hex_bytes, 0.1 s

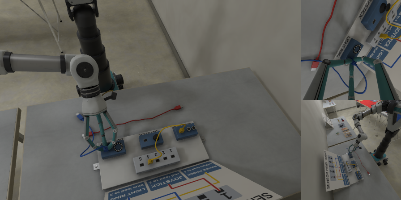R -109 646 198, 19 80 -57, 23 -60 -77, 8, tips 0 -1 196, 11 10 198, -11 9 199. Camera 1503, 7 84 53, 100 -9 0

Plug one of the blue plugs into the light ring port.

80481F7E18078027FDEDF800800800800800800800800800
